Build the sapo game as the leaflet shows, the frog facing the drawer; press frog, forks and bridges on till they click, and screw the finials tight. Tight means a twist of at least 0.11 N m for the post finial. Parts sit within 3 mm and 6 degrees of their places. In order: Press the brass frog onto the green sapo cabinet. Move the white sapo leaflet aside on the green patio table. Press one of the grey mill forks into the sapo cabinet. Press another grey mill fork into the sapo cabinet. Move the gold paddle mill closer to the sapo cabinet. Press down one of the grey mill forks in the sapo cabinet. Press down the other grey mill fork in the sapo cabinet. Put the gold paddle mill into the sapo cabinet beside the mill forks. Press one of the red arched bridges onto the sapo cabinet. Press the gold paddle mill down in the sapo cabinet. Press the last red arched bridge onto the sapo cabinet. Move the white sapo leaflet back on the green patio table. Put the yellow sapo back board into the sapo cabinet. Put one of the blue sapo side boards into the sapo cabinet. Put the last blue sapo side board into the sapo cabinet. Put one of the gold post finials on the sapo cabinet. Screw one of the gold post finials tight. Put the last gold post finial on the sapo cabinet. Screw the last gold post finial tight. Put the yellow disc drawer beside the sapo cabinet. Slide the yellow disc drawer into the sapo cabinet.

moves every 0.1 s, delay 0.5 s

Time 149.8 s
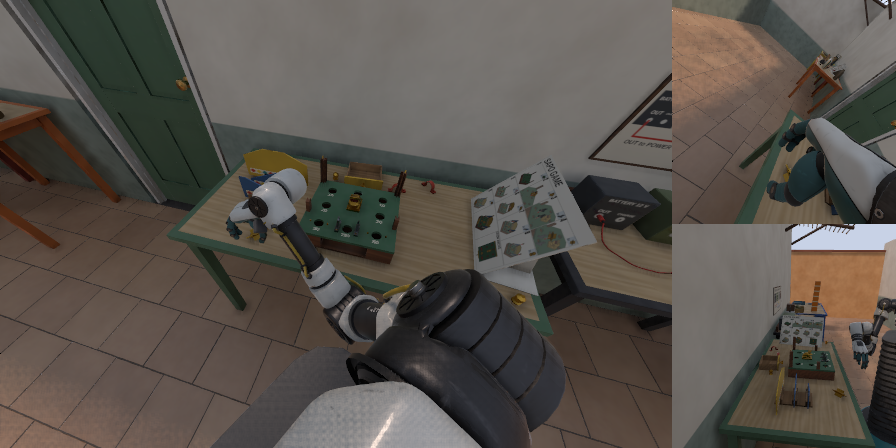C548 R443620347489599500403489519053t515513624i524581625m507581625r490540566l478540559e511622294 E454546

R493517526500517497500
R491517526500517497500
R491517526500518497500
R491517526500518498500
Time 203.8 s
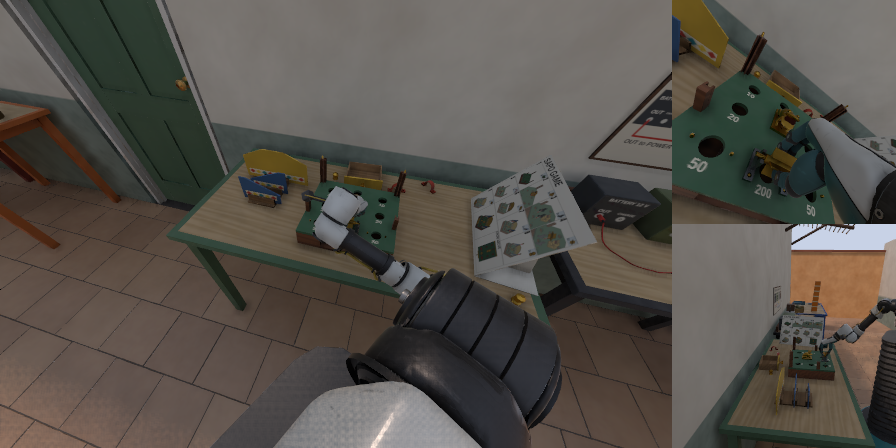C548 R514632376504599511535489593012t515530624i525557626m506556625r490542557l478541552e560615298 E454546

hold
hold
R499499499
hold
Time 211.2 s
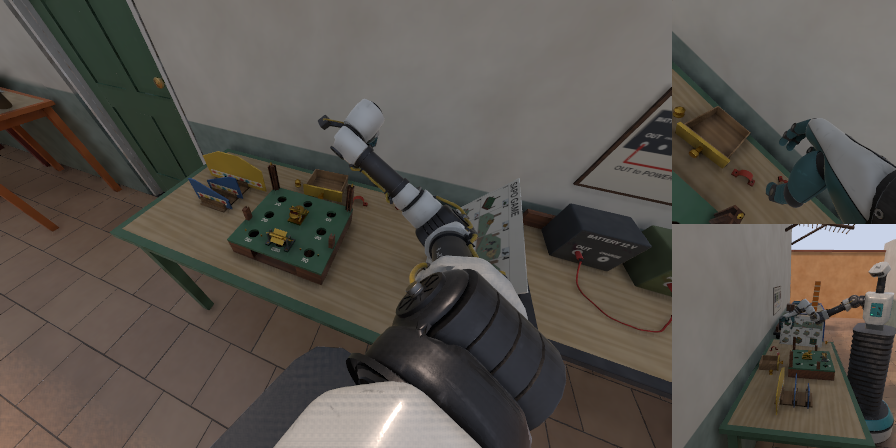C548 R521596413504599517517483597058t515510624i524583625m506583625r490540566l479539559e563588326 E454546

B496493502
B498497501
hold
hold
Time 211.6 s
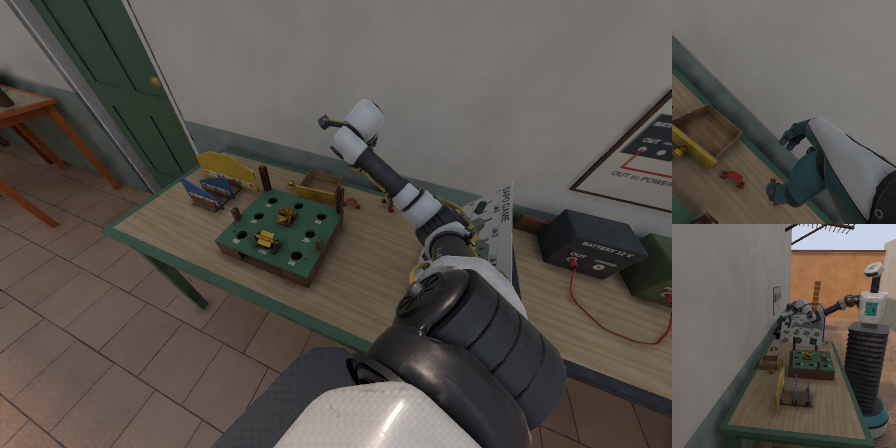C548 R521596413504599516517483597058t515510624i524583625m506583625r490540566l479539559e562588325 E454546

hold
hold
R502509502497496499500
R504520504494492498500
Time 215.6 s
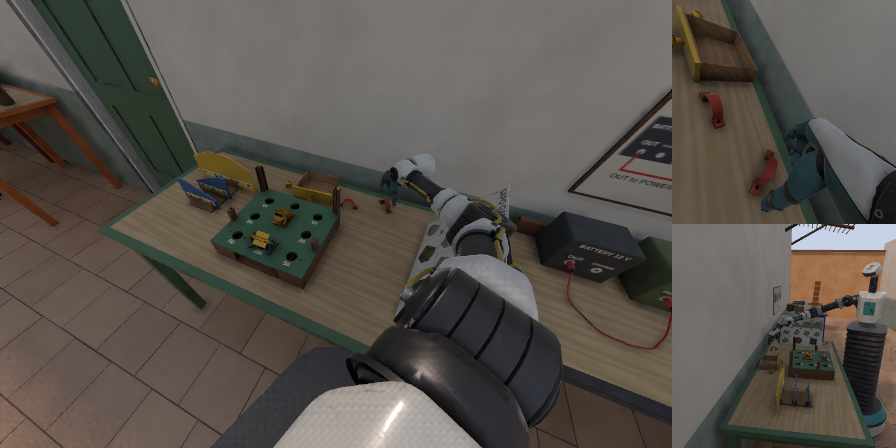C548 R558644423500600500469500595069t515490624i517604625m505544584r490540566l479539559e575581321 E454546

R501525498500498500500t500514501i500489500
R500528499t500510500i500496500
R499522499t500506500i500496500
Rt500501500i500498500
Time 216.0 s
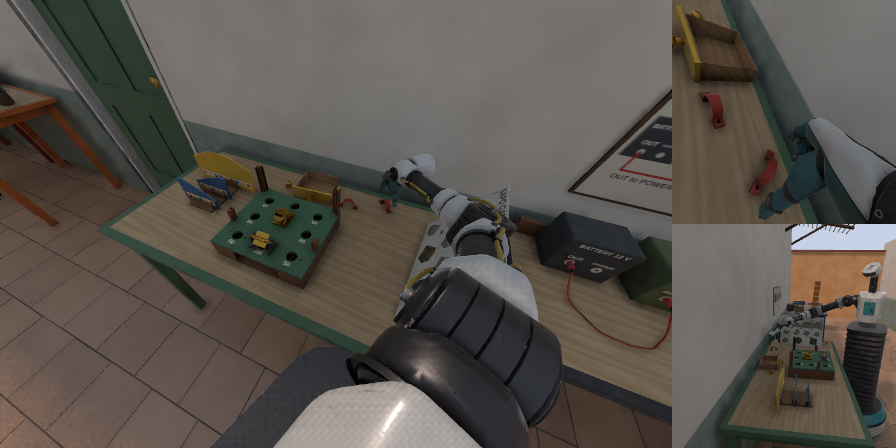C548 R558644423500600500469500595069t515488623i516602625m506543575r490540566l479539559e574582321 E454546

Rt500505500i500493500m500500499r500500499
Rt500501500i500499500m499500500r500500501
R500498497t500507500i500494500m500500499r500500499
Rt500504500i500495500m500500501r500500501
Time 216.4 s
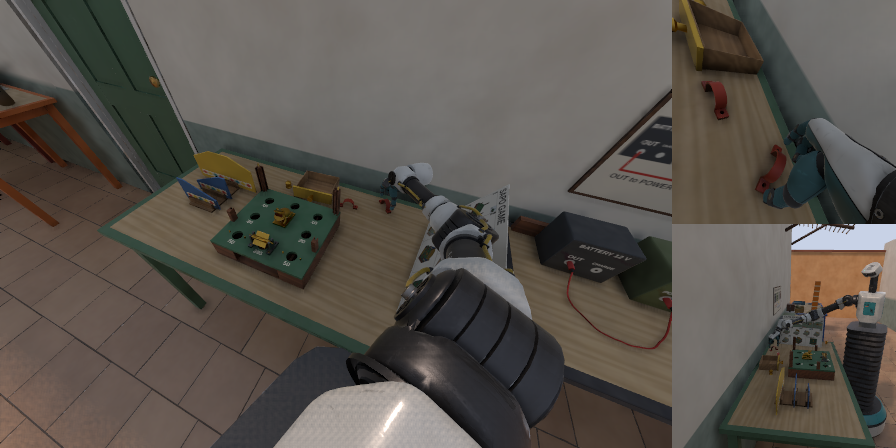C548 R558653423500600500467500595048t515503625i516589625m507543574r490540566l479539559e568587322 E454546

hold
Rt500503500i500495500
Rt500503500i500495500
Rt500504500i500495500
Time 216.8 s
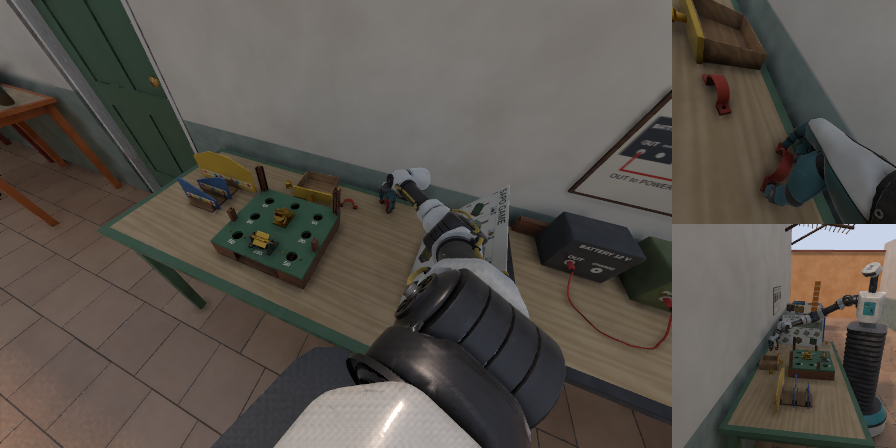C548 R558656423500600500467500595041t515508624i516584626m506543574r490540566l479539559e566589322 E454546

Rt500504500i500495500
Rt500504500i499500500
Rt500504500
Rt500505499i500493499m500500499r500500499
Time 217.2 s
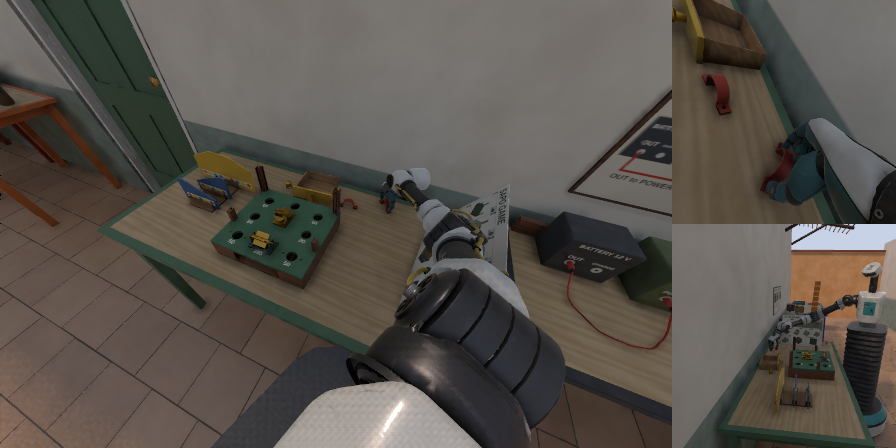C548 R558656423500600500467500595033t515513624i515578626m506543574r490540566l479539559e566589322 E454546

Rt501511498i502485497m500500497r500500497l500500498
Rt501516497i503480496
Rt501517497i502482496m500500497r500500497l501500497
Rt501518497i502482496m500500497r500500497
Rm500500497r500500497l501501498
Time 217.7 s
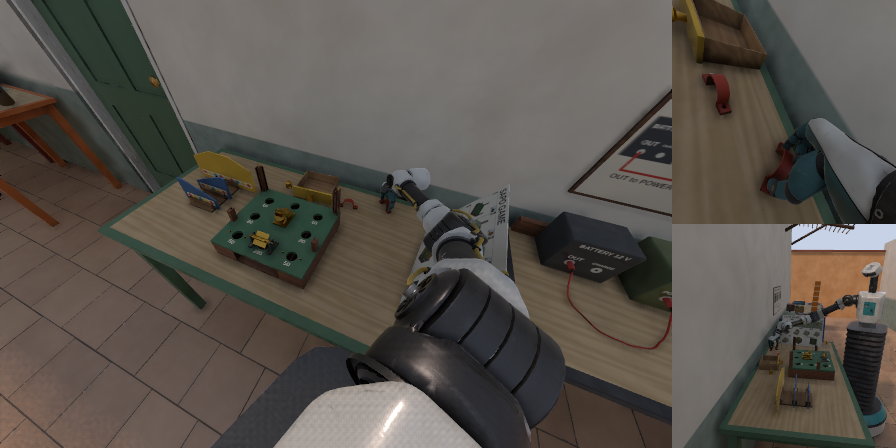C548 R558656423500600500467500595029t515516625i515577626m506543574r490540566l479539559e566589322 E454546

R499495498m500500497r500500497l500500498
R497483499
R492470500500499500500m500500497r500500497l500500498
R476472504499496502500
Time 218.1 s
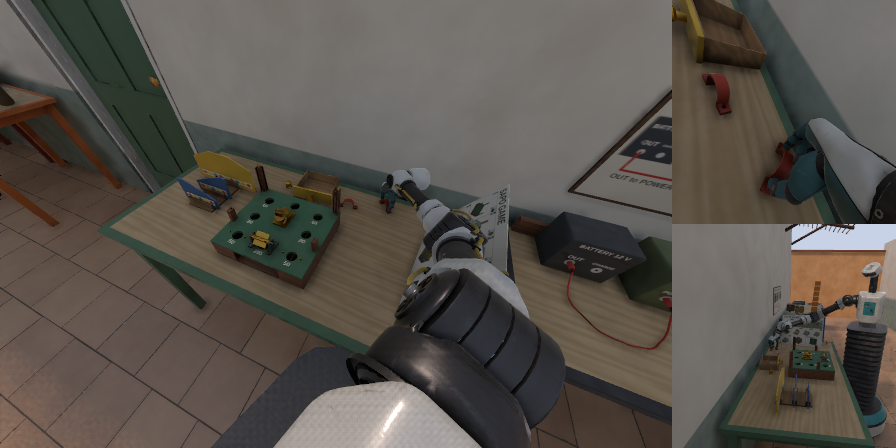C548 R558656423500600500468500595027t515516624i515574625m506543570r490540562l479539556e566589322 E454546

R459481508498493503500m500500497l500501498
R447486508497491504500m500501497r499501498l500501498
R445485506497490503500
R446483505498489503500
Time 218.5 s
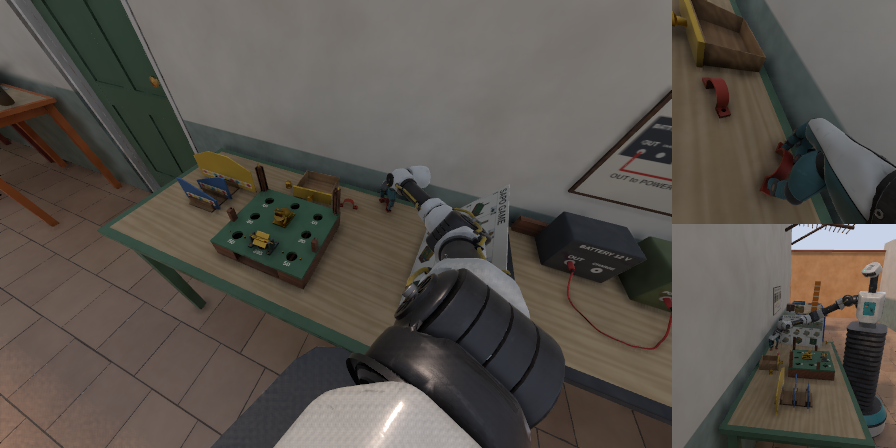C548 R557651424500600500467500594027t515516624i516574625m506543567r491540559l479540554e568587322 E454546

R447481504498488503500m500501499r500502499l500501499
R448477502498488503500
R449475499499488503500
R451473498500488502500
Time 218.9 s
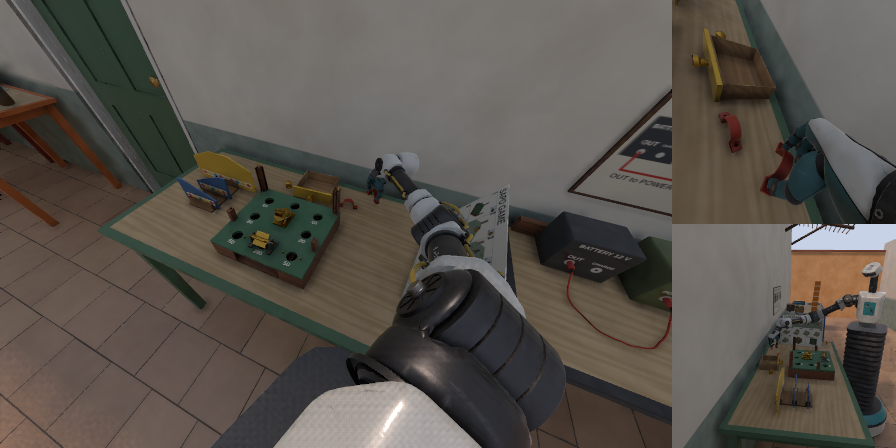C548 R538645427495600496456502590028t515516624i516574625m506544563r490541557l478541552e555589328 E454546

R452471496500488502500
R451471494500489502500
R451475490500490502500
R450478485500491502500
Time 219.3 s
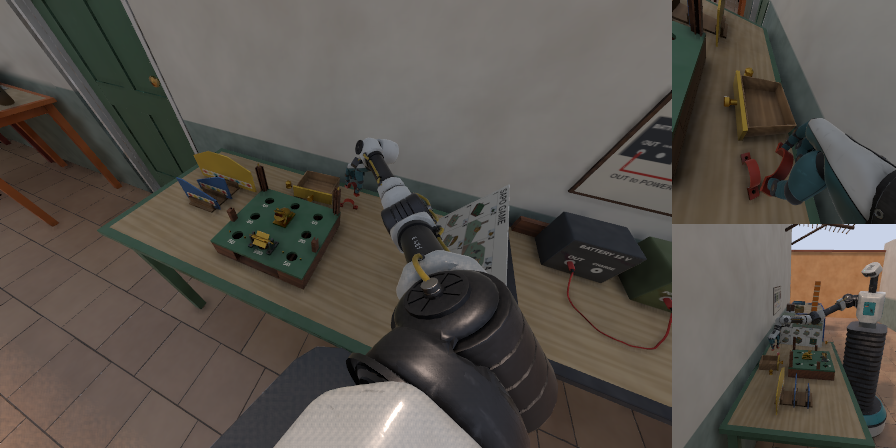C548 R516637429492599492442502581028t515516624i516574625m506545562r490542556l478542551e539585334 E454546

R450481481500492501500
R451483477500493501500
R452483475500493502500
R452484473500493502500
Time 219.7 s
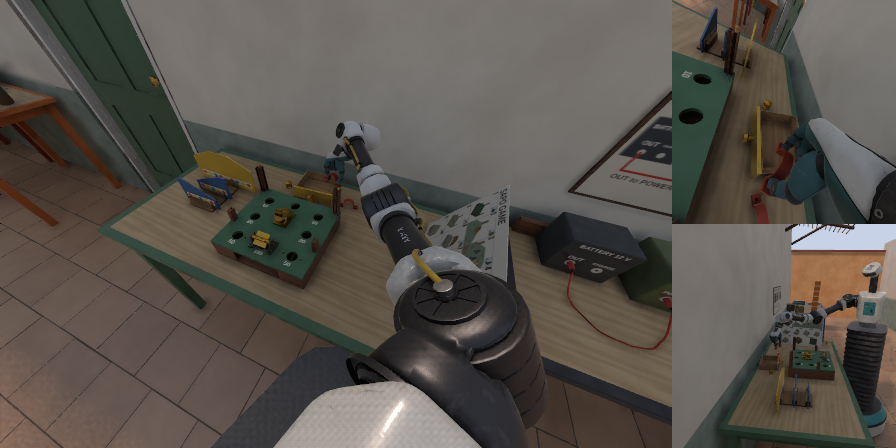C548 R496627428491599491429500571028t515516624i516574625m506545562r490543556l478542551e527581337 E454546

R453485473500494502500
R455483470500494502500
R457480466500494502500
R460479464500495503500
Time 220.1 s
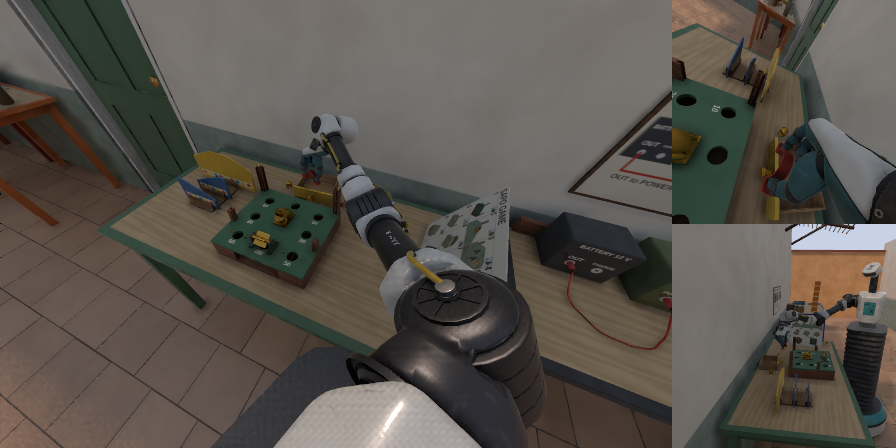C548 R475620420490599490422499563028t515516624i516574625m506545562r490543556l478542551e519585334 E454546

R462479462500495503500
R464479461499495503500
R465479460499496503500
R467480458500496504500
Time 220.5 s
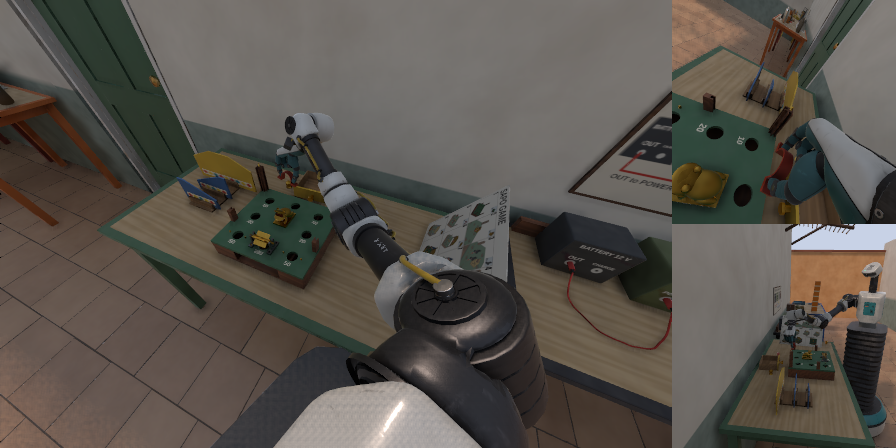C548 R457614408489599489417497555028t515516624i516574625m506545562r490543556l478542551e512590330 E454546

R469484457500496504500
R472497458501497502500
R474514462502497498500
R478532472504497495500
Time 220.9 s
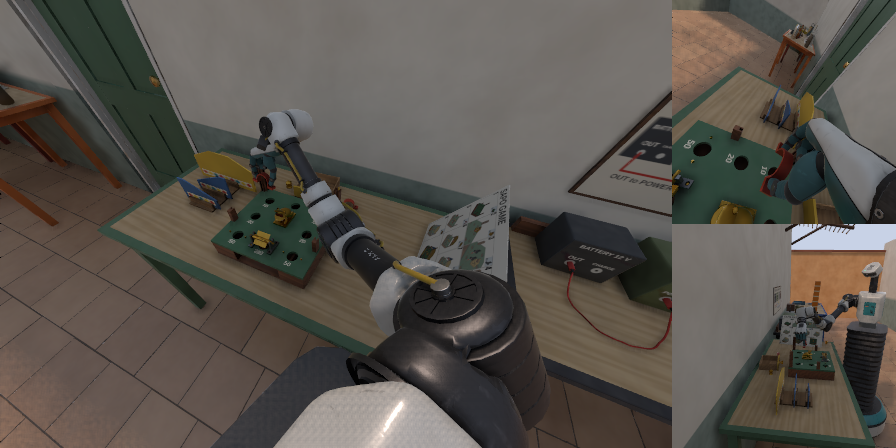C548 R441606393485598488414493550028t515516624i516574625m506545562r490543556l478542551e504595325 E454546

R482543481505497493500
R487549484506497492500
R490546484506497492500
R493539483505497493500
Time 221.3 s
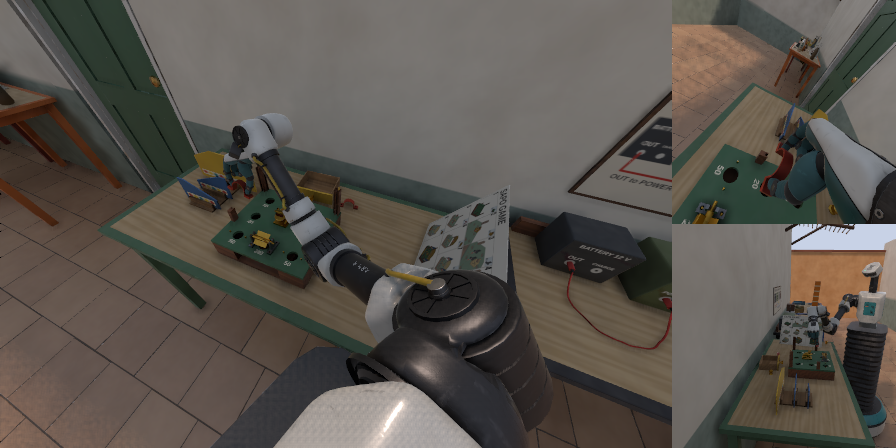C548 R429605377484598489412490546028t515516624i516573625m506545562r490543556l478542551e496602315 E454546

R496529485504497494500
R498516490
R499505496502500499500
R500498499501500500500
